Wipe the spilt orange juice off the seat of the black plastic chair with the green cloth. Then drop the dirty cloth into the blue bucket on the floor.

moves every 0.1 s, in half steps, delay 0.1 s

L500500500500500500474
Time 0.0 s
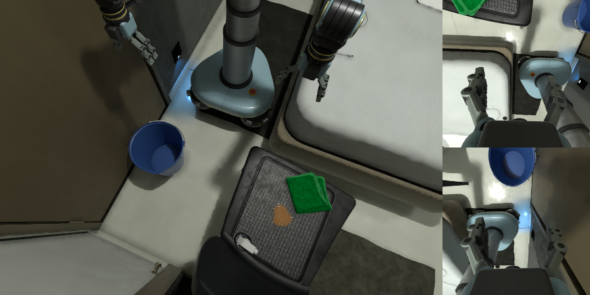C571 R430641379500600500407500538104e459604450 L559634341500600500407500538104e594602408

L501496484499498499500
L510492459499494499500
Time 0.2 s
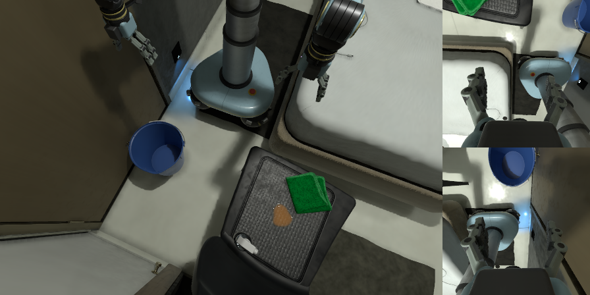C571 R429641379500600500407500538104e459604450 L559634341500600500407500538101e594602408

L518486431497488497500
L522482409494484497500
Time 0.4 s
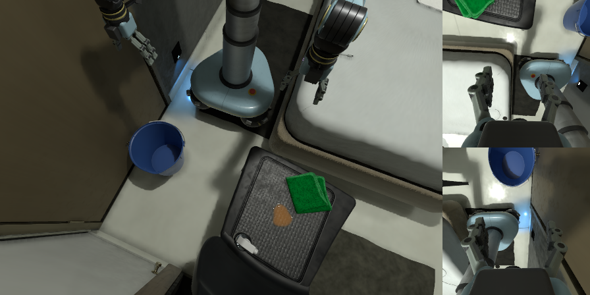C571 R429641379500600500407500538104e459604450 L560633336501600500406501535079e594602405

L525474398493482496500
L532466394493480496500
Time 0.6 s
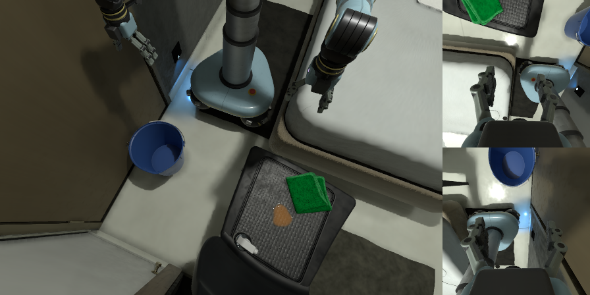C571 R430641379500600500407500538104e459604450 L562632327502600498405503530078e595600397

L535458396494478497500
L536454401493478499500
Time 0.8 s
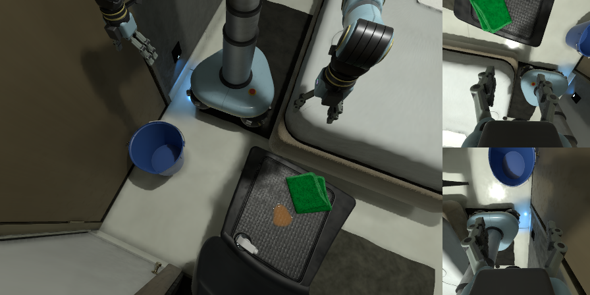C571 R430641379500600500407500538104e459604450 L565628316504600496403504523078e595597388

L537450405492478500500
L537446408492476500500
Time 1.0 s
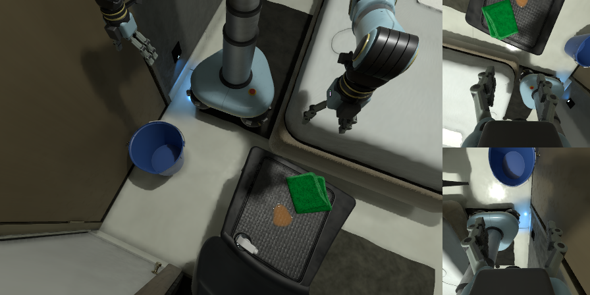C571 R430641379500600500407500538104e459604450 L569624306504600495401505515078e596593380

L539442412493476501500
L542438418493476501500
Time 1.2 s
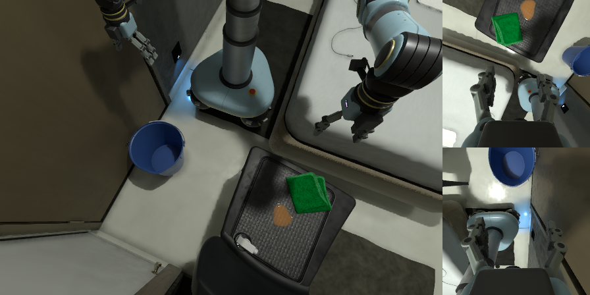C571 R430641379500600500407500538104e459604450 L573618297504600493400505506078e597589373

L547434420492474503500
L549430425493472504500
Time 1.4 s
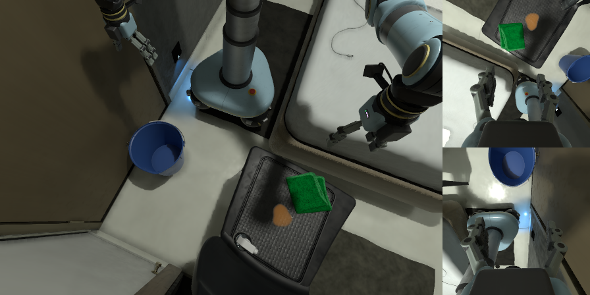C571 R430641379500600500407500538104e459604450 L577612289504600492400504498078e598584366

L542438435493476504500
L534450449494482503500
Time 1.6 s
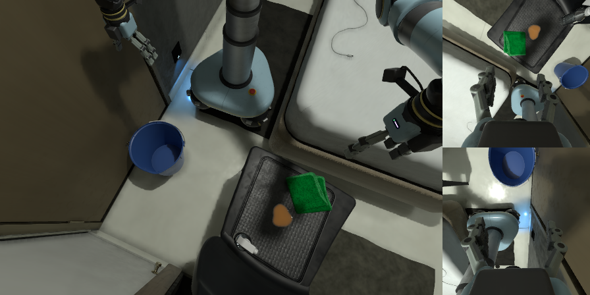C571 R430641379500600500407500538104e459604450 L582605281503599490401502488078e599578360

L521470470496490501500
L510484487
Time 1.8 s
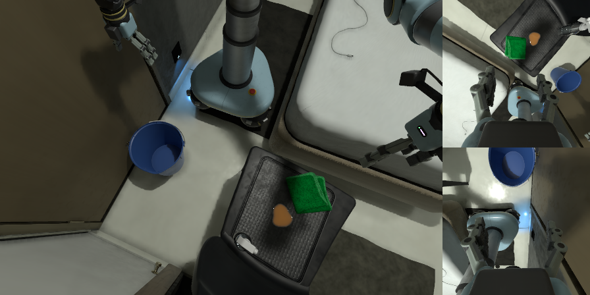C571 R430641379500600500407500538104e459604450 L585601276503599489402501483078e599573356

L501496499499498501500
hold
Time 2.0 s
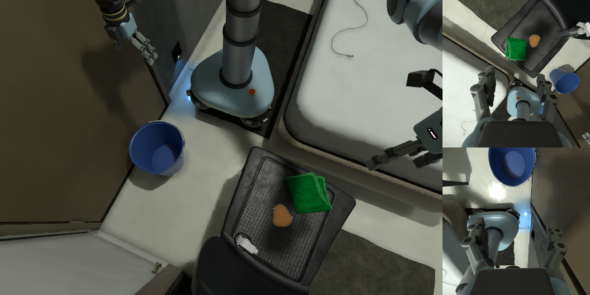C571 R430641379500600500407500538104e459604450 L586600275503599488402500482078e599572355

hold
hold
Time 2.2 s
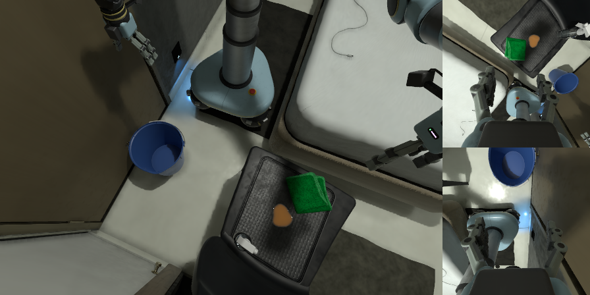C571 R430641379500600500407500538104e459604450 L585600275502599488402500481078e600572355

R500504500 L499504501
R501510501e500512500 L499512499e497514500
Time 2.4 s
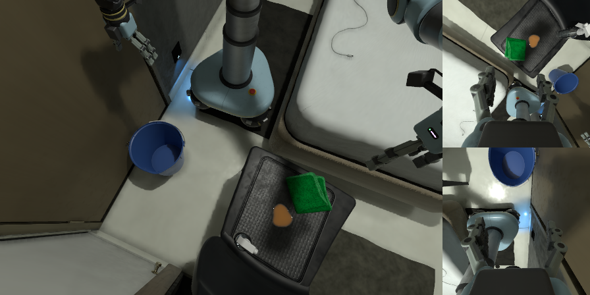C571 R430641379500600500407500538104e459604450 L585600275502599488402500481078e600572355

R501520501e500522500 L499522499e499524499
R500528503e500532500 L500530500e501532499
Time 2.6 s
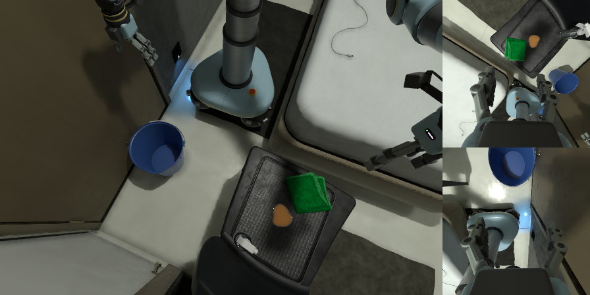C571 R430642379500600500407500538104e459604450 L585601275502599488402500481078e600573355

R500534500e499536499 L500532500e503538500
R499540501e499544499 L500540503e503546500
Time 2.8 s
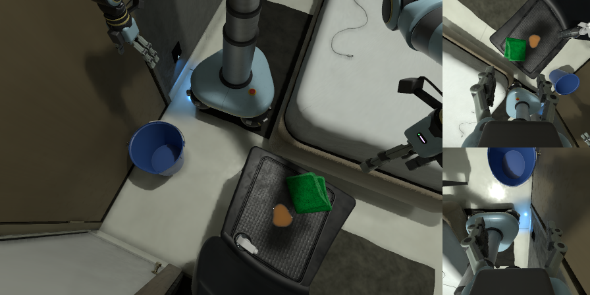C571 R430646379500600500407500538104e459607450 L585605275502599488402500481078e600576355

R500548500e500548500 L500548500e503550500
R500554500e500548500 L501556501e503552500
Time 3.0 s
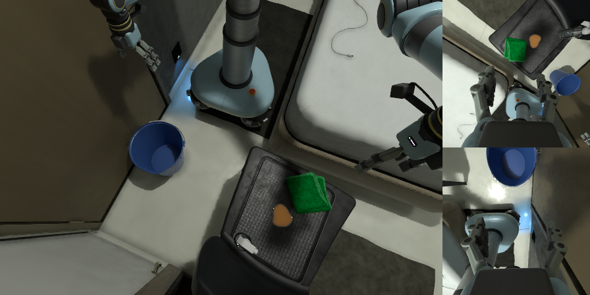C571 R430650379500600500407500538104e459611451 L585609275502599488402500481078e600580355

R501556501e501548501 L501556501e503552500
R501552501e500548500 L501552501e503552500
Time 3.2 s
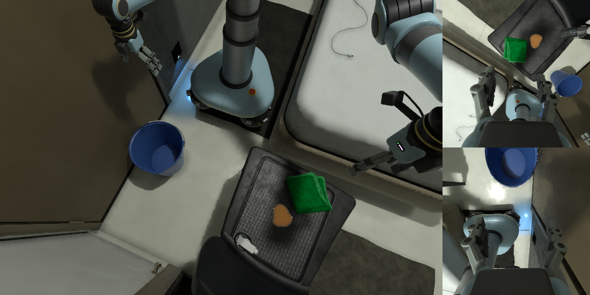C571 R430656379500600500407500538104e459616451 L585615275502599488402500481078e600585355

R501548501e500548500 L500548500e503550497
R500546500500500500500e499548499 L500546500e503550497
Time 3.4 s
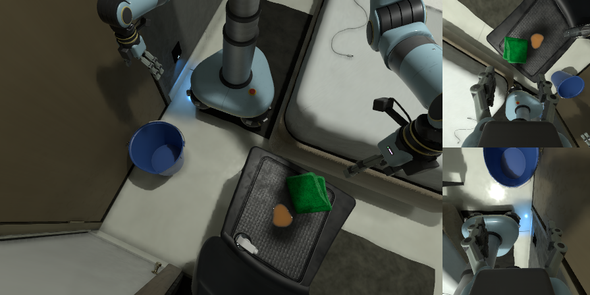C571 R430661379500600500407500538104e459621451 L585620275502599488402500481078e601591355

R499546501e499548499 L500546500501500499500e503550497
R499546501e499548499 L501546501e503550497
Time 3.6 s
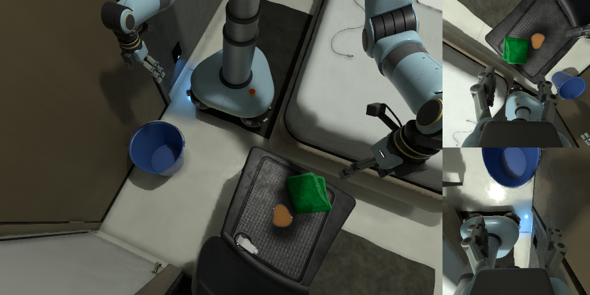C571 R430666379500600500407500538104e459626451 L585625275502599488402500481078e601596354

R501546501e499548499 L500548500e504550499
R501544501e500548497 L500544500e507548499
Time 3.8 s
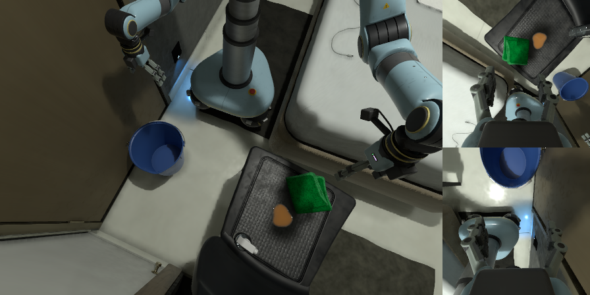C571 R430671379500600500407500538104e459631451 L585630275503599489402501481078e602601354

R501546501e500548497 L500546500e507548499
R500546500e499546499 L499544501e508548497
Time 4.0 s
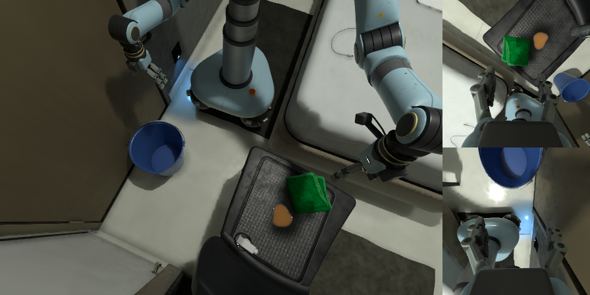C571 R430675379500600500407500538104e459636451 L585635275503599488402501481078e602606354

R500544500e499546499 L499544501e507548499
R500544500501500499500e499546499 L500544500e508546497
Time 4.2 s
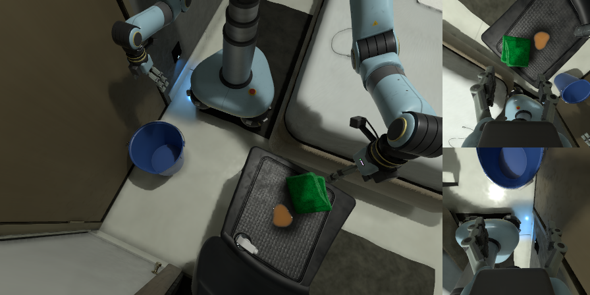C571 R430680379500600500407500538104e459641451 L585639275503599489402501481078e603611353

R500544503e499546499 L501544501e508546497
R499544501e500546500 L500544500e508546497
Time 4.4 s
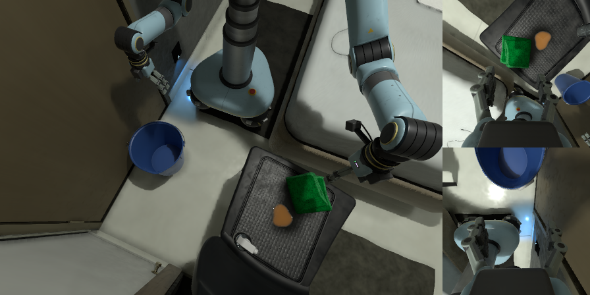C571 R430685380501600501407500538104e459645451 L585644275503599489402501481078e603615353

R500542500e501546499 L500542500e507546496
R500546500e503546500 L500544500e508546497
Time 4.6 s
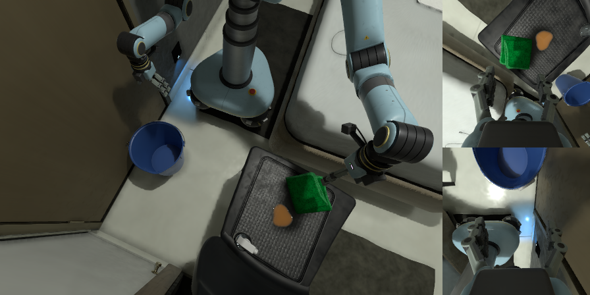C571 R430689380501600501407500538104e459650451 L585648275503599489402501481078e604620353

R500544500e503546500 L501544501e508546497
R500542500e500546500 L501542501e510544496
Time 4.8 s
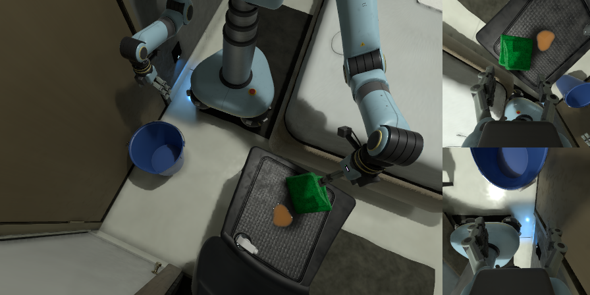C571 R430694380501600501407500538104e459654451 L585653275503599489402501481078e605625353

R500542500e501546499 L500544500e510546496
R501546501e501546501 L500546500e508546497
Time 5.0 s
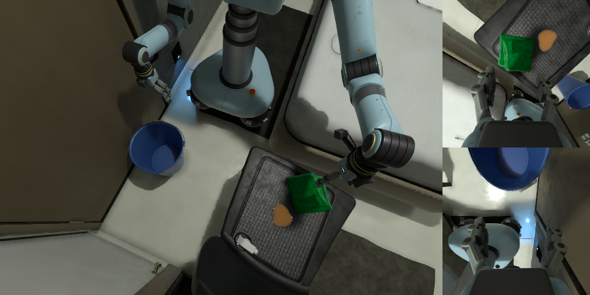C571 R430698380501600501407500538104e459659450 L585657275503599489402501481078e606629352

R500544500e501546501 L499542501e510544496
R500542500e500546500 L501542501e510544496
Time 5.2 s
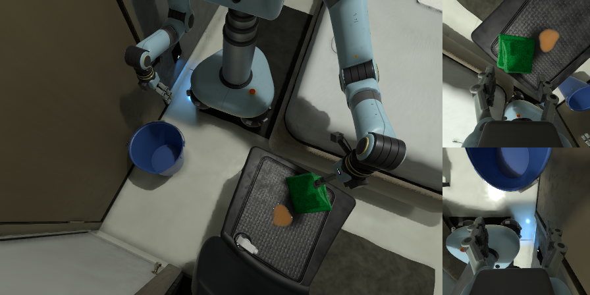C571 R430703380501600501407500538104e459664450 L585662275503599489402501481078e607634352

R499544501e500546500 L500544500e511544497
R499544501e501546501 L500546500e511544497
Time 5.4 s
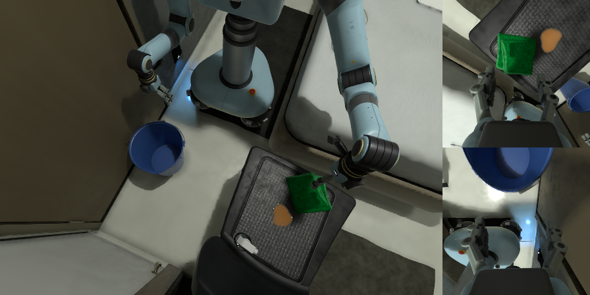C571 R430707380501600501407500538104e459668450 L585666275503599489402501481078e608638352

R500542500e501546499 L499540501e511542497
R500540500e501546499 L501540501e513542496
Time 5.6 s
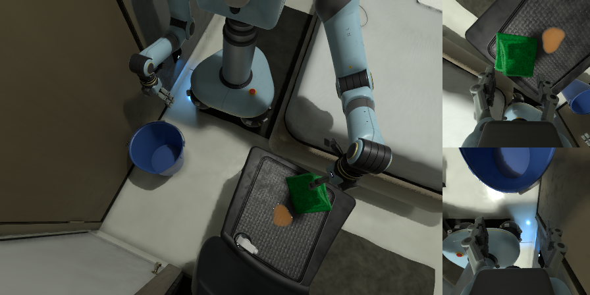C571 R430711380501600501407500538104e458673451 L585671275503599489402501481078e609643351

R500544500e503546500 L500542500e513542496
R500546500e501546501 L500546500e513542496
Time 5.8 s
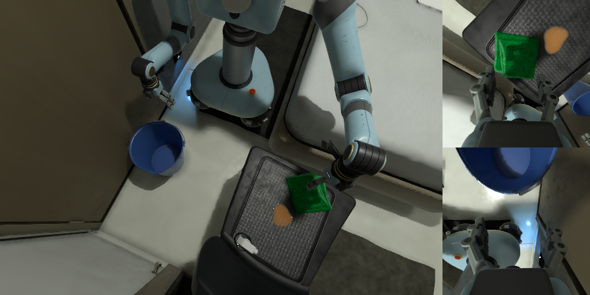C571 R430716380501600501407500538104e458677450 L585675276503599489402501481078e610647351

R500544500e503546500 L500542500e513540496
R500540500499500501500e501546499 L500540500e516538496
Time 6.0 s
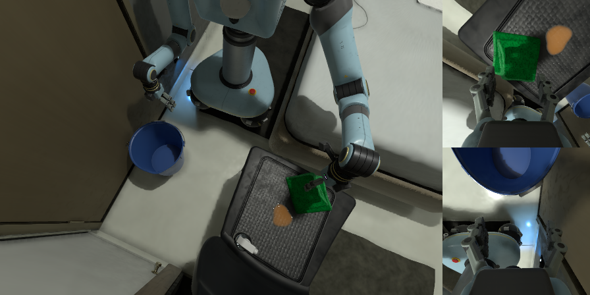C571 R430720380501600501407500538104e458682450 L585680275503599489402501481078e611651350

R499534499e501546499 L500534500e516536493
R499528499e499544496 L500528500e516532493
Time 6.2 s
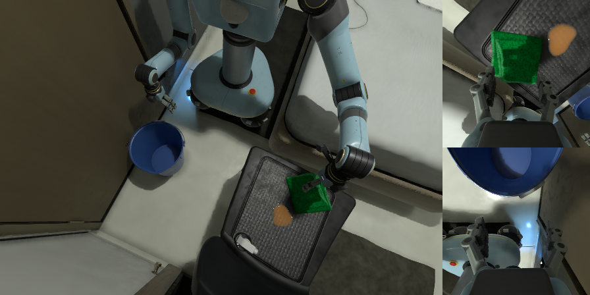C571 R430724380500600501407500538104e459687450 L585684275503599488402501481078e613655350

R499520499e499532496 L500518500499500501500e513522496
R499514499e499518499 L500510500e510512499
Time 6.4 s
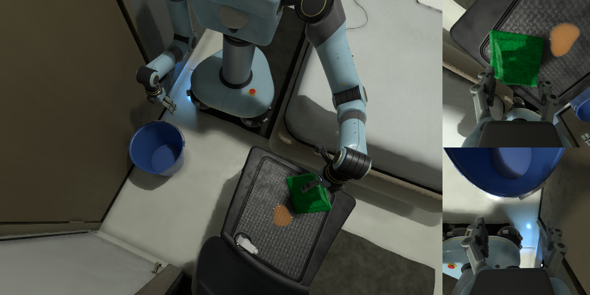C571 R430727379500600500407500538104e459691450 L585686275503599488402500481078e614659349

R500506500
hold
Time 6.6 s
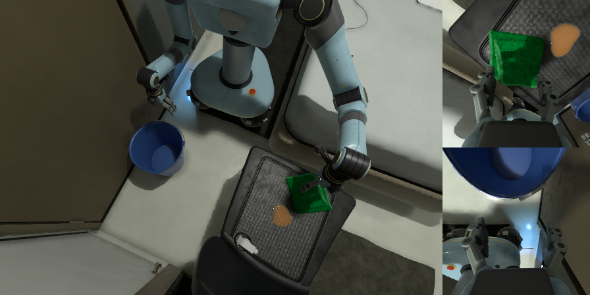C571 R429728379500600500407500538104e458693450 L585687275502599488402500481078e616660349

R500500500
L500502500
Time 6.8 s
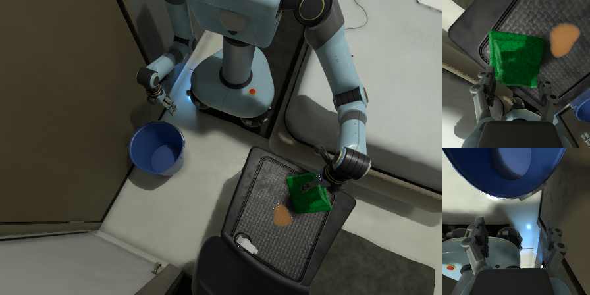C571 R429728379500600500407500538104e458693450 L585687275502599488402500481078e616660349

hold
hold
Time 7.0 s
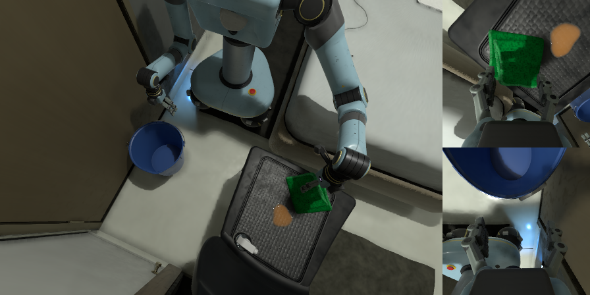C571 R429728379500600500407500538104e458693449 L585687275502599488402500481078e616660349

L500514500503502500500
L501544499510504501500
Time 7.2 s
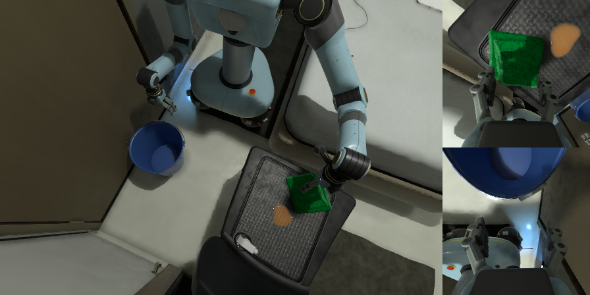C571 R429728379500600500407500538104e458693449 L585687275502599488402500481078e616660349

L501570499514504503500
L504572499514504503500
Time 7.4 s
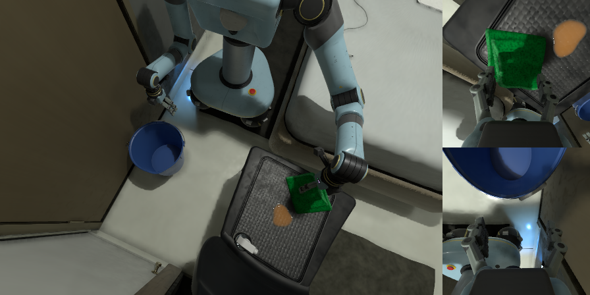C571 R429728379500600500407500538104e458693449 L585692275501600492401500483078e614661349

L503558500510504501500
L503542500508504500500
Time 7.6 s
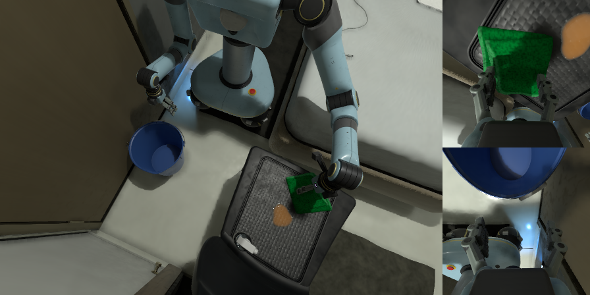C571 R429728379500600501407500538104e458693449 L586700275500600497401500484078e611664349

L500530500
L500516500
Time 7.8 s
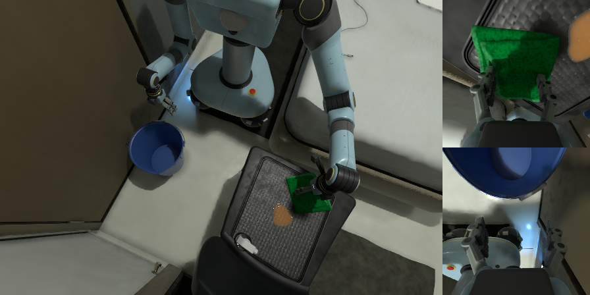C571 R429728379500600500407500538104e458693449 L586704275500600500401500485078e609665349

L500510500
hold
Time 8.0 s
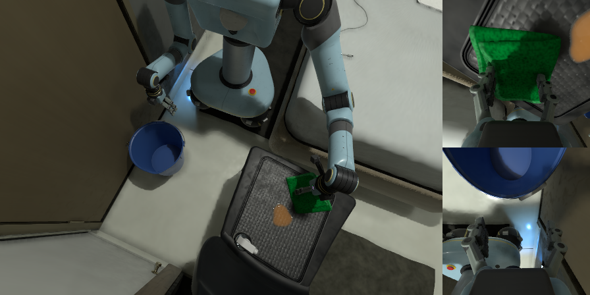C571 R429728379500600500407500538104e458693449 L586704275500600500401500486078e608666349

hold
L501506501
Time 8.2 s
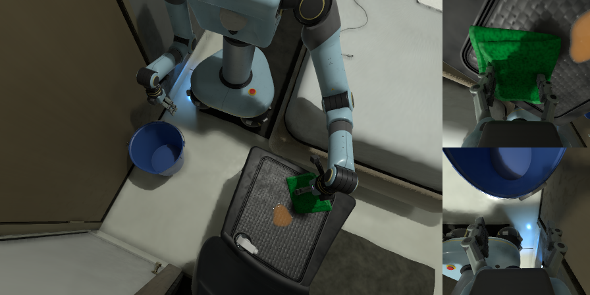C571 R429728379500600500407500538104e458693450 L586704275501600500401500486078e608666349

hold
hold
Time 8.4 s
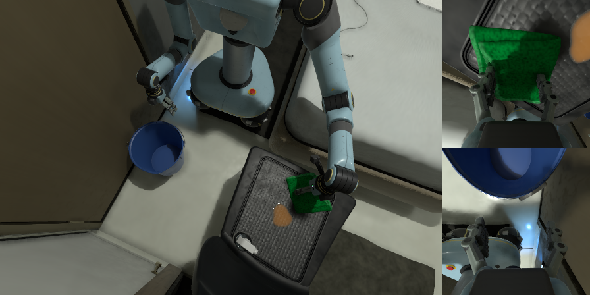C571 R429728379500600500407500538104e458693450 L586704275501600500401500486078e608666349

hold
hold
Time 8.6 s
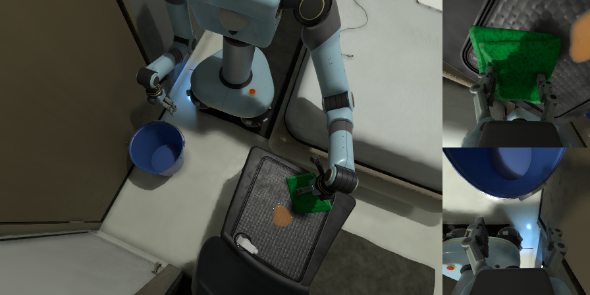C571 R429728379500600500407500538104e458693450 L586704275500600500401500486078e608666349

L500508500500500500490
L500506500500500500490
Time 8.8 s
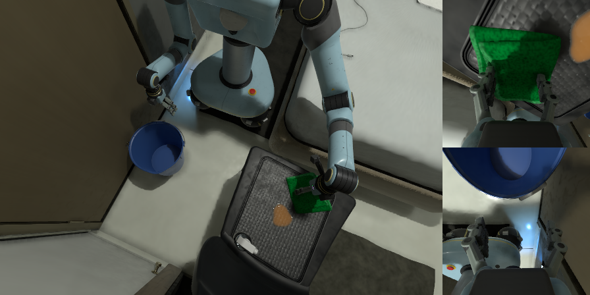C571 R429728379500600500407500538104e458693449 L586704275500600500401500486078e608666349

L499506501500500500490
L500506503501500501490
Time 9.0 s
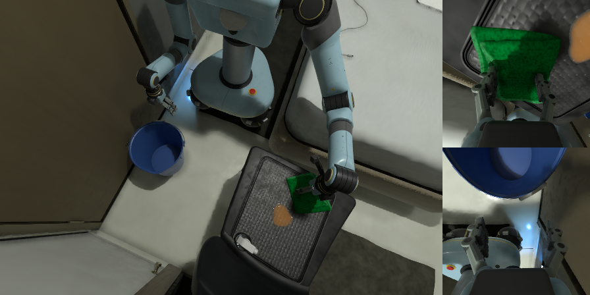C571 R429728379500600500407500538104e458693449 L586704275501600499401500486069e608666349

L500508503501500501490
L501508501500498500490
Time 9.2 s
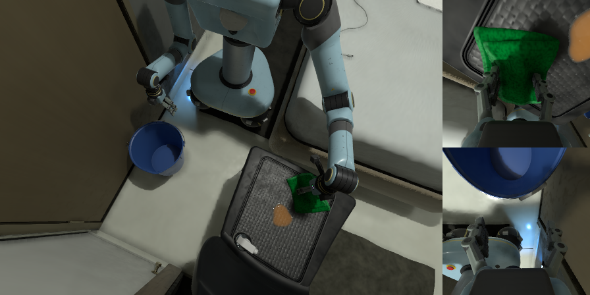C571 R429728379500600500407500538104e458693449 L586704275500600500401500486060e608666349

L501506501500498500490
L501506501500500500490
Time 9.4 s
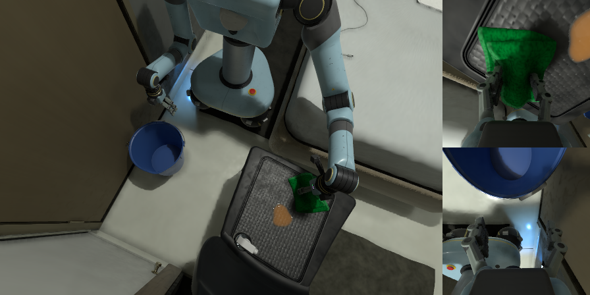C571 R429728379500600500407500538104e458693449 L586704275500600499401500485052e608666349

L501508501501500501490
L500508500500500500490
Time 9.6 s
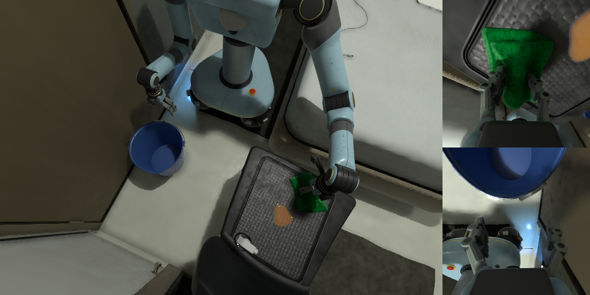C571 R429728379500600500407500538104e458693450 L586703275500600499401500485043e608666349

L500506500501500499490
L499506501501500499490
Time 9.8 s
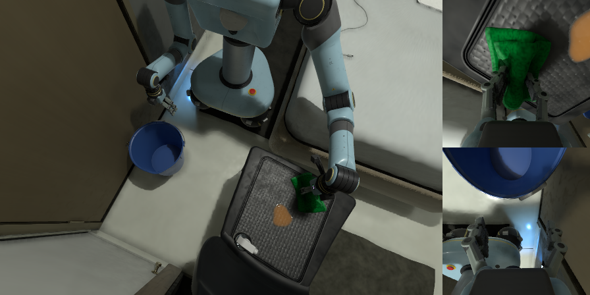C571 R429728379500600500407500538104e458693450 L586703275500600499401500485033e608666349

L500506503501500501490
L501506501500500500490
